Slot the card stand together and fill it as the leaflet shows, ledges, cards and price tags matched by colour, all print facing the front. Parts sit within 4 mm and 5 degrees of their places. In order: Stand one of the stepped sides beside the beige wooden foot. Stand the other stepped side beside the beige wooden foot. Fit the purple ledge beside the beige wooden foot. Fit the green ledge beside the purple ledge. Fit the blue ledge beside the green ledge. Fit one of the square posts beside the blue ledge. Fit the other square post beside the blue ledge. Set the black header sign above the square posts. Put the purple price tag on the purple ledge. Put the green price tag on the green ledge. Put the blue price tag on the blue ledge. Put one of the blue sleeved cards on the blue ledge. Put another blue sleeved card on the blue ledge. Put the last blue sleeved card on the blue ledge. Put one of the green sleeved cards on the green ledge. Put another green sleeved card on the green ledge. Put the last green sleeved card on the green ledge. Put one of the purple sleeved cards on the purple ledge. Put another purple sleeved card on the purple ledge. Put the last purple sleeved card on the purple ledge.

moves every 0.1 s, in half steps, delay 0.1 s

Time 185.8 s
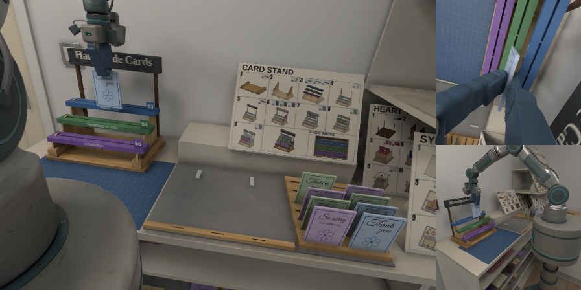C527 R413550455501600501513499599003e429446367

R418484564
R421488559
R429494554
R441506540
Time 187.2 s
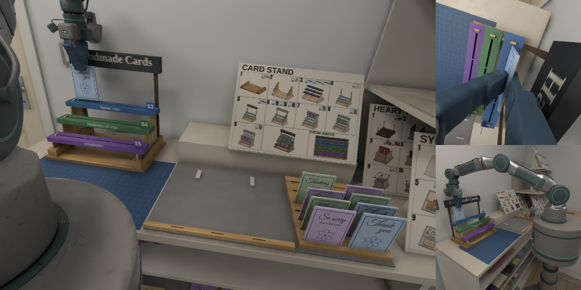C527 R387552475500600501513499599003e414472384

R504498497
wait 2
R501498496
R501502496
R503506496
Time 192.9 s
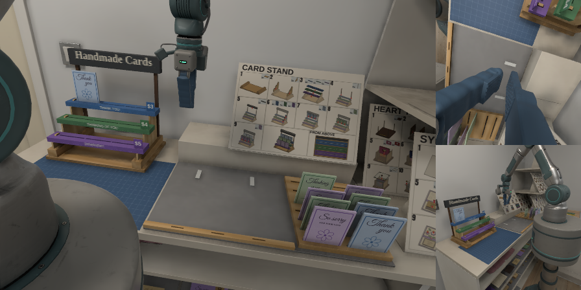C527 R488559417500600504513496599011e460433347

R591514444
R591514444
R591516442502500498500
R591516442
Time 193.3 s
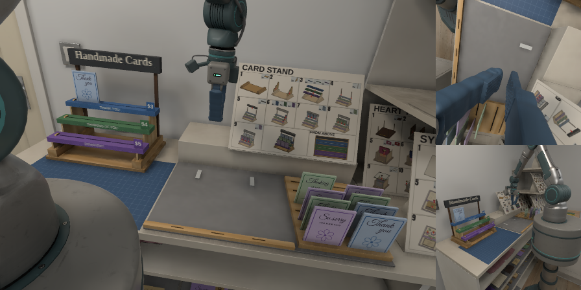C527 R506562406500600504513496599011e470434343

R591516440
R592514444
R592514446
R592514444
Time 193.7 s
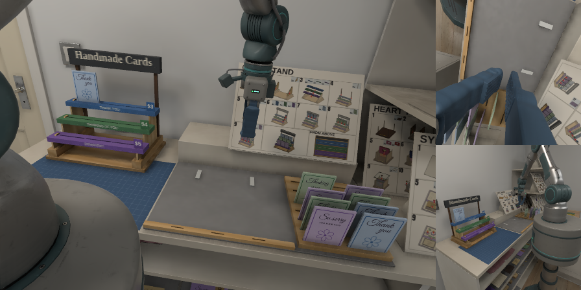C527 R529567393500600505513495599011e481437340

R593512440502500498500
R593512440
R593514440
R591516442
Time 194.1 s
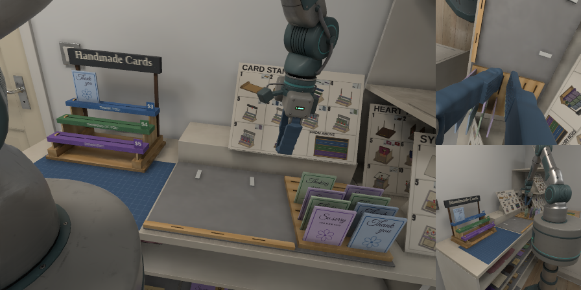C527 R547570382500600506513494599011e492441335

R592514444
R592512444
R593512442502500498500
R591514440
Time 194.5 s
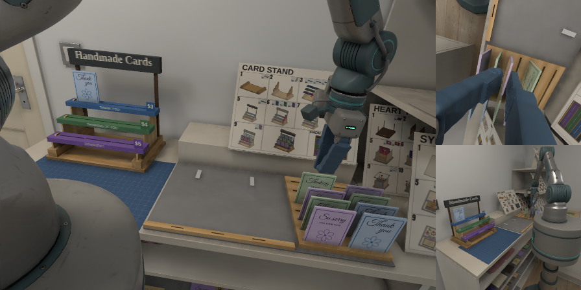C527 R570574368500600506513494599011e504448330

R587514443
R582518449
R575522454
R558526464
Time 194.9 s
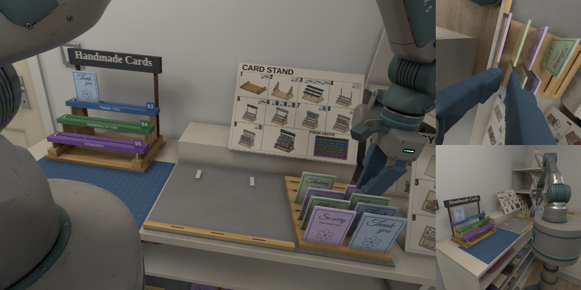C527 R590578356500600507513493599011e516458325

R537528477
R519524488
R505518495
R500508500
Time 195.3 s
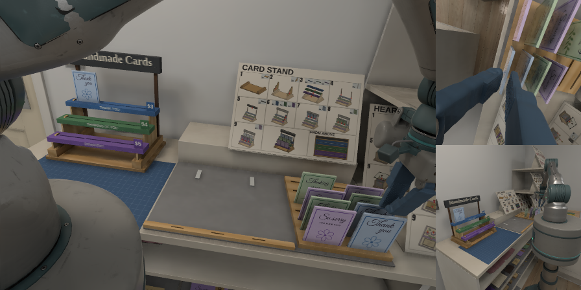C527 R599584351500600507513493599011e523467323

hold
hold
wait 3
R496496499
R494496499
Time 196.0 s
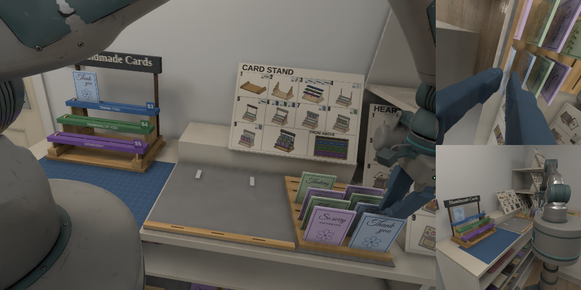C527 R599585351501600506513493599011e523467323

hold
hold
hold
R498510500
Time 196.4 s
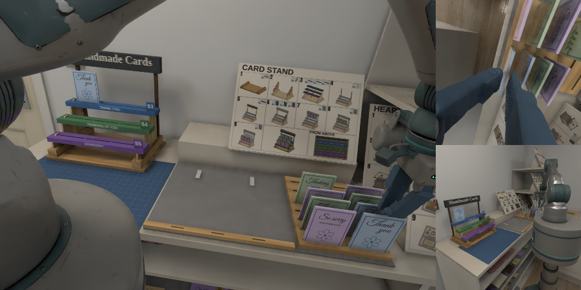C527 R599585351501600506513493599011e523467323

R498526502
R501540504
R500542502
R498536498
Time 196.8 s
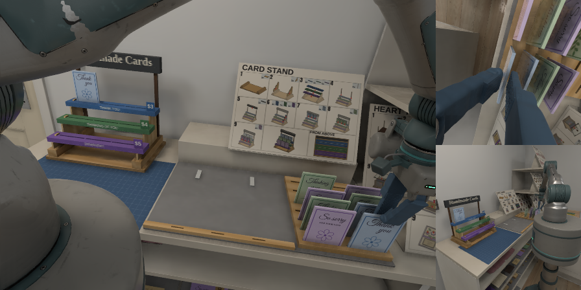C527 R599592352501600506513494599011e525470324

R498524496
R497512494
hold
R498496498
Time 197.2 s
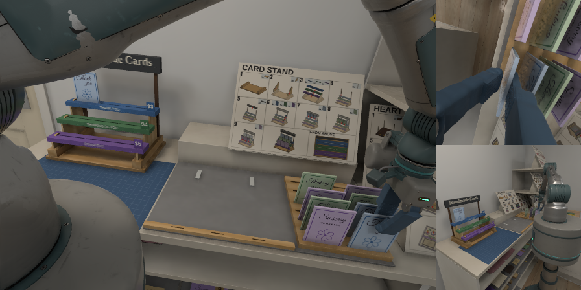C527 R599597351501600506513494599011e527474324

R498496500500500500489
hold
R500498498
hold
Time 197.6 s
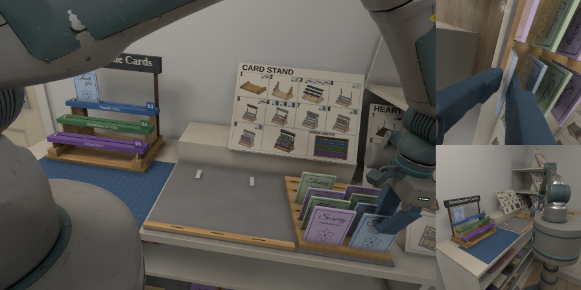C527 R599597352501600506513494599006e527474325

hold
hold
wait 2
R498486498
R498474496
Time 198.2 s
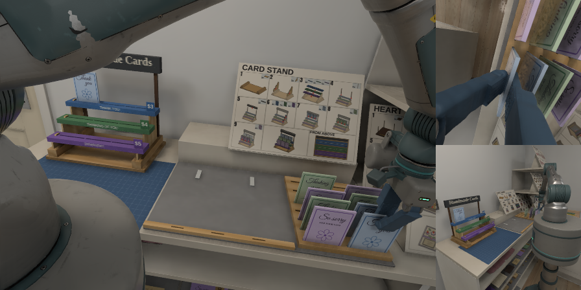C527 R599597351501600506513494599003e527474325

R498458496
R498444496
R499424494
R497410492
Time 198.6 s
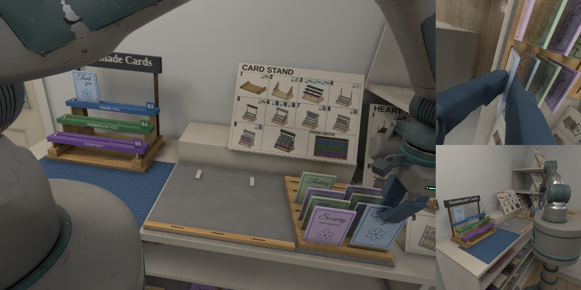C527 R599589351501600507513493599003e524469324

R497396492
R492388497
R477390509
R460400521
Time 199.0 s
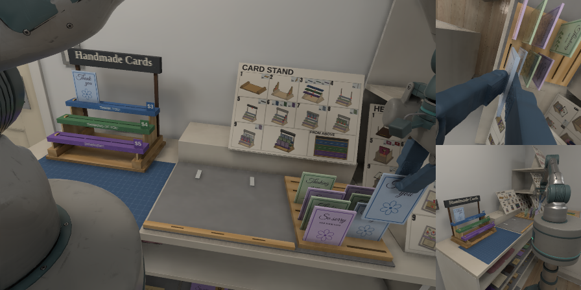C527 R599568350501600507513493599003e517458321

R440420536
R425440546
R416462553498500500500
R413476558
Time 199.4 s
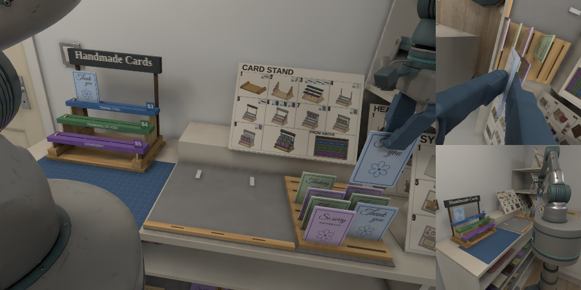C527 R589551356501600506513493599003e505446322

R407488560
R405494559500500502500
R405496559
R405496559500500502500
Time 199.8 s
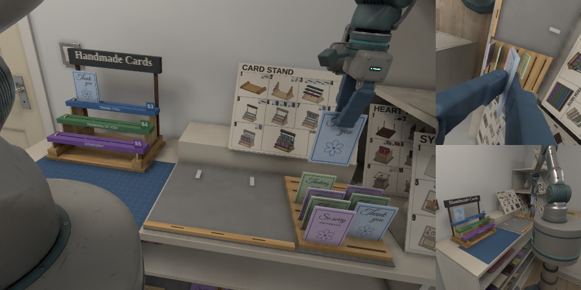C527 R570547369502600505513495599003e492438327

R406498556
R406498555500500502500
R407498557
R407498559500500502500
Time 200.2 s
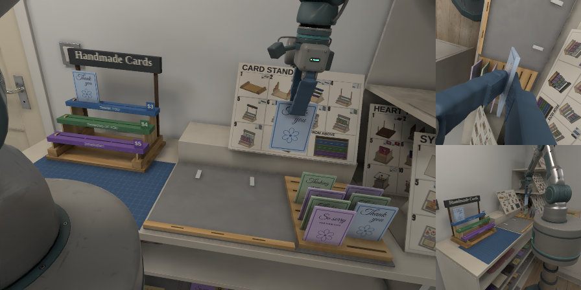C527 R549547382501600504513495599003e482433331

R407498557
R406498555500500502500
R406498555
R407498557500500502500
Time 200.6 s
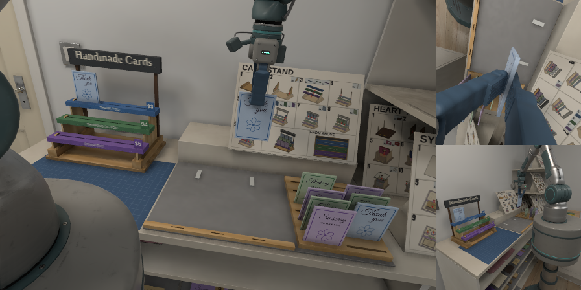C527 R527547397501600504513496599003e473431335

R409498558
R407498559500500500500
R407498559
R405496559500500502500
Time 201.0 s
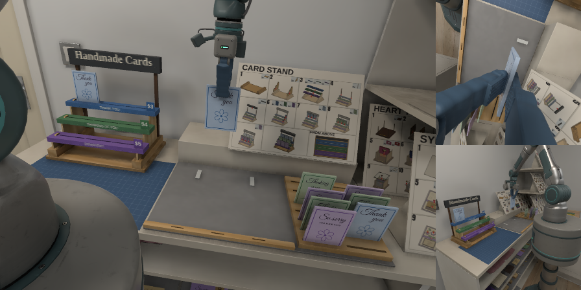C527 R506548410501600503513497599003e465431340

R403496559
R403498559500500502500
R405498559
R407496559500500502500
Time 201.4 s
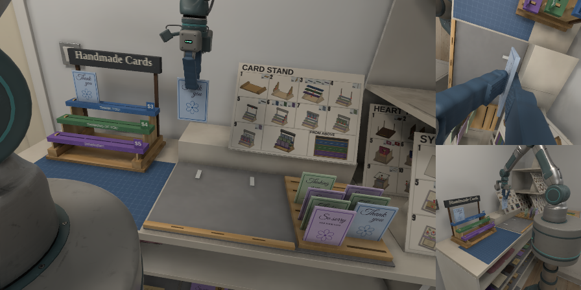C527 R486548424501600502513498599003e457432347

R409498559
R409500557500500502500
R409500557
R407500557
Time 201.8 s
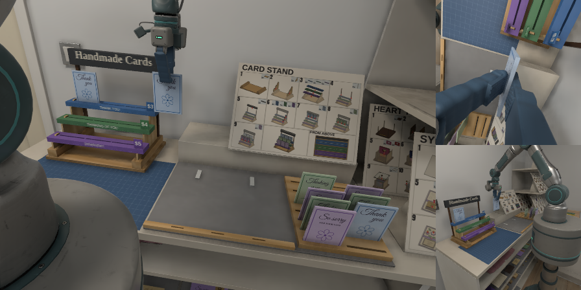C527 R466548437501600501513499599003e450436355

R405498557500500500500
R403494556
R403494558
R405498559
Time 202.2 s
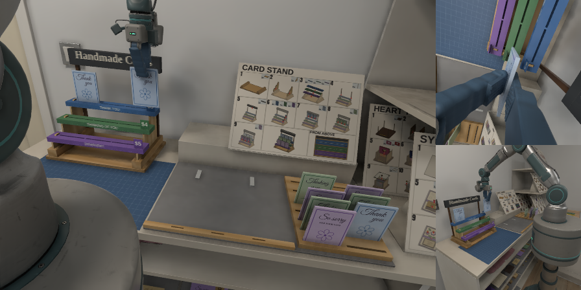C527 R445548451501600500514500599003e442443364

R407500557500500502500
R409502555
R418504550
R429508544
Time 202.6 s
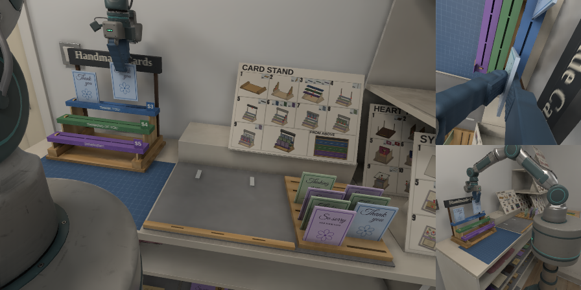C527 R424548464501600500514500599003e433453374

R446514534
R463522521
R481522509
R496516501
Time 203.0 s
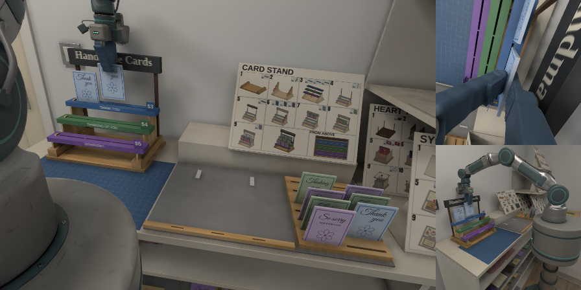C527 R413551471501600500514500599003e426463380

R502506498
hold
hold
R501498496
hold
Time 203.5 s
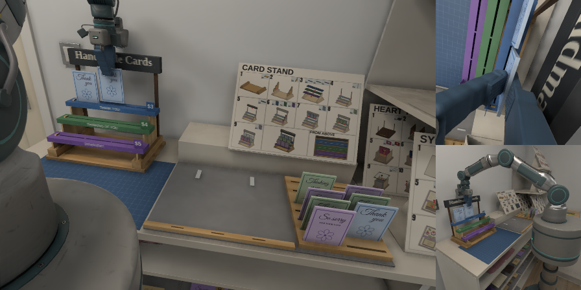C527 R411554472500600500513500599003e426464381

R499498496
R499500496
R499504496
R499506494
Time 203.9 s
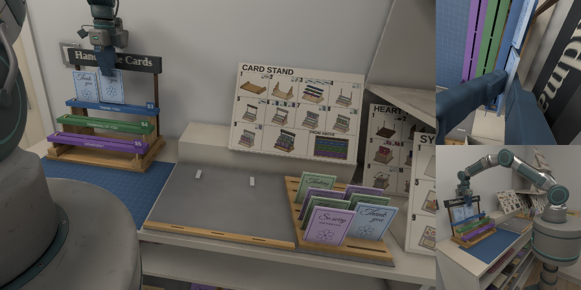C527 R411555472500600500513500599003e426464381

R499506494
R497504496
R499504496
R499504496
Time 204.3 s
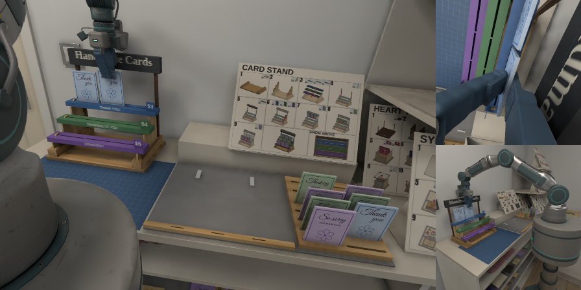C527 R411557472500600500513500599003e426464381

R499504496
R499506496
R499506496
R500506498
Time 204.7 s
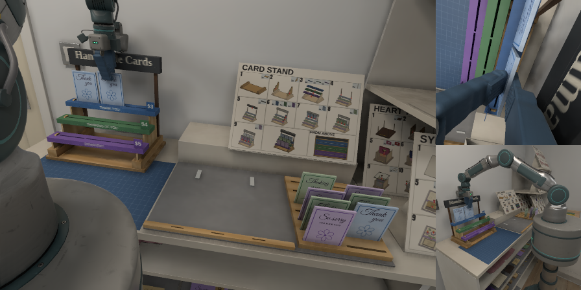C527 R411558472500600500513500599003e426464381

R500504498
R501504496
R501502496
hold
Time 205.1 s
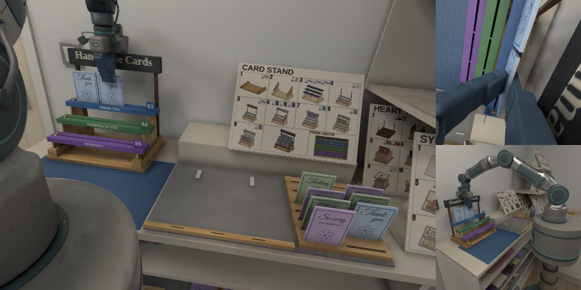C527 R411560472500600501513499599003e426464382

hold
R499502496500500500507
R500502498
R500502498500500500514
R500502498500500500507
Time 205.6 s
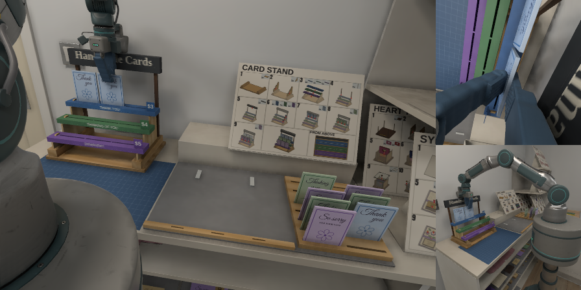C527 R411560472500600501513499599004e426465382

R502498500500500500500
R502496500
R500492502
R500478500
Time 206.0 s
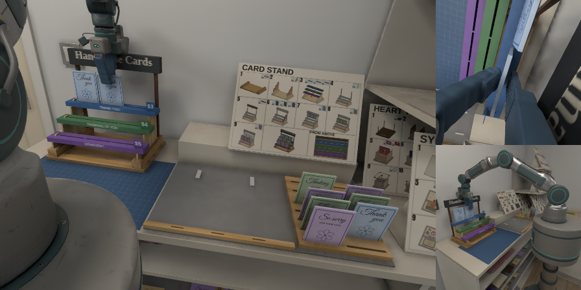C527 R411560472500600500513500599013e426465382

R500462498
R500444498
R502434498
R517446490500500500503
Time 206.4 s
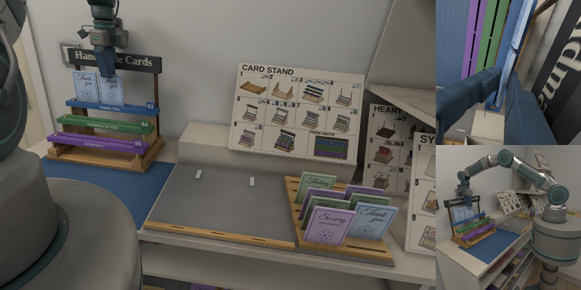C527 R411555473500600500513500599013e426463381

R537464477500500500503
R565484461500500500503
R584496450500500500495
R593506443
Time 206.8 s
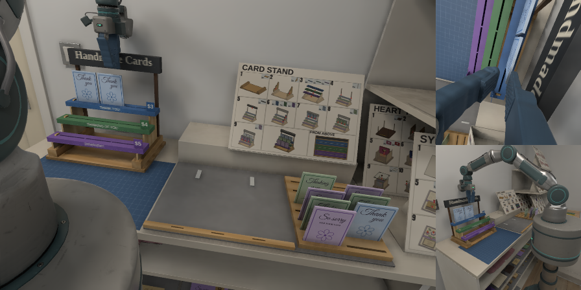C527 R419545468500600501513499599016e430456376

R593512443
R591514441
R591514439500500498500
R591514439
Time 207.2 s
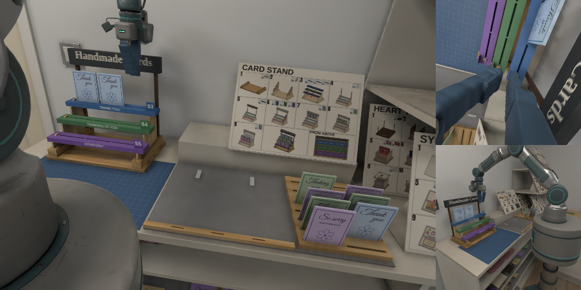C527 R440548457500600501513499599011e440446368

R591514439
R591516441
R591516441502500498500
R591516443
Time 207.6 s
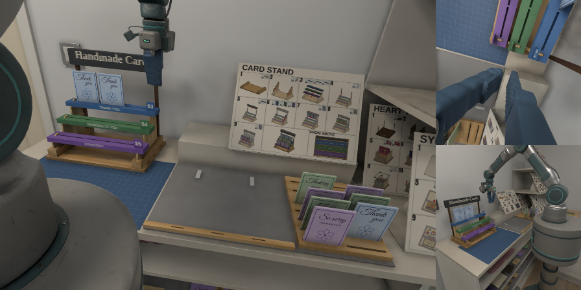C527 R460552444500600501513499599011e449440361

R589514445
R589514445
R589516443500500500500
R591514441
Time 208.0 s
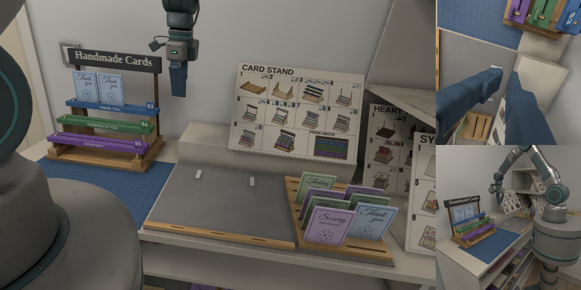C527 R478555434500600502513498599011e457438355

R593514441
R593514441500500498500
R591516441502500498500
R589516440
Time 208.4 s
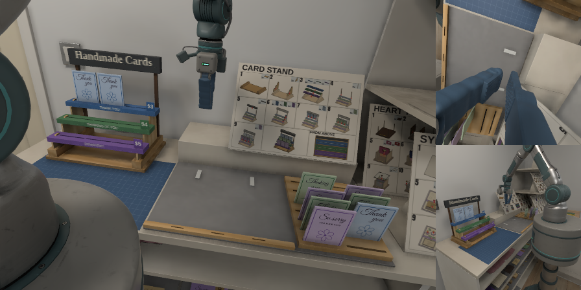C527 R501560420500600503513497599011e467437350

R589516440
R589516442500500498500
R591516443
R594516445
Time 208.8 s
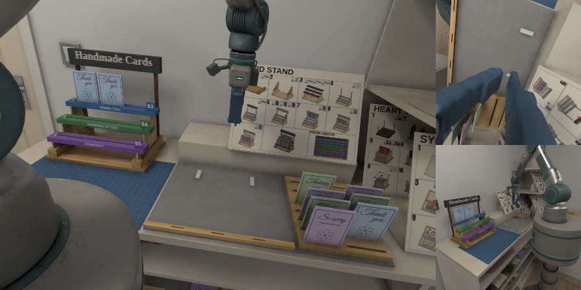C527 R521564407500600504513496599011e477438346

R594514445502500498500
R591514442
R591514440
R589516440
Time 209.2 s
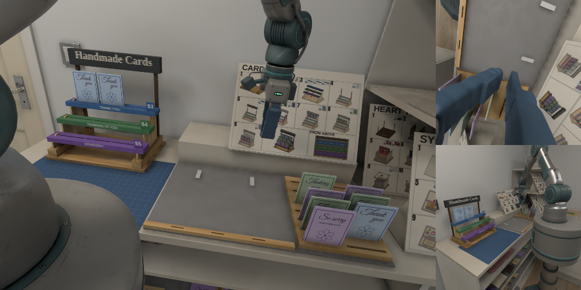C527 R542568396500600505513495599011e488442342

R589516442
R591514444502500498500
R593514443
R591514442
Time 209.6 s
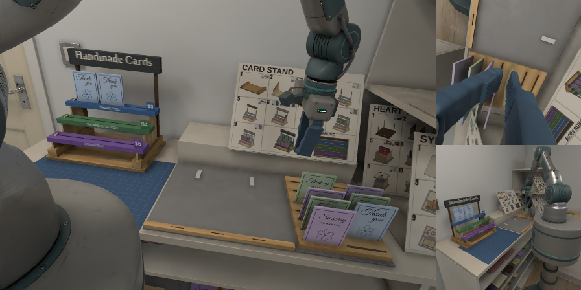C527 R562572383500600505513495599011e500448338

R591514442
R590514444
R586514444
R580518447
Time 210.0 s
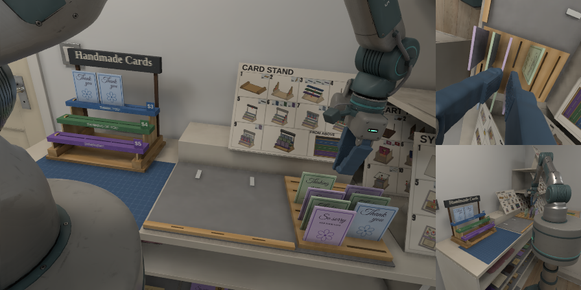C527 R582576371500600506513494599011e512457333

R570522453
R552526465
R535528477502500498500
R517524488
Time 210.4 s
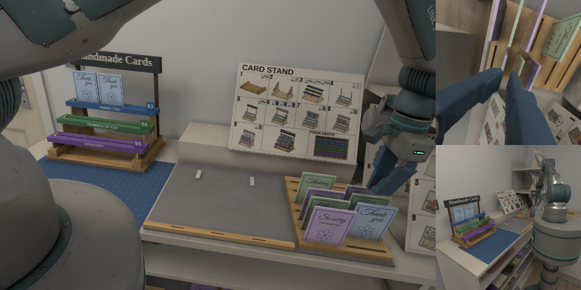C527 R598581361500600506513494599011e521467328

R503518496
R498508498
hold
hold
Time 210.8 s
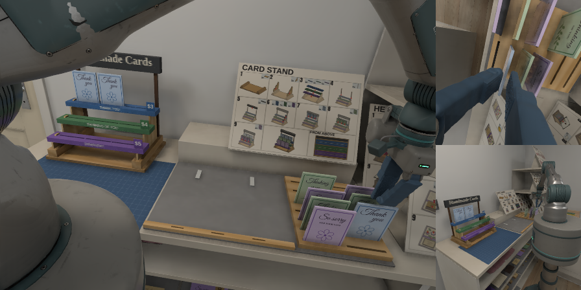C527 R600586360501600506513494599011e524471328

hold
R498512498
R498526500
R498540502
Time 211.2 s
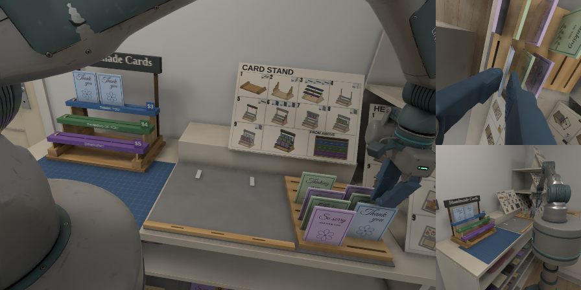C527 R600588360501600506513494599011e524471328

R498544502
R498538498
R497524494
R497510494
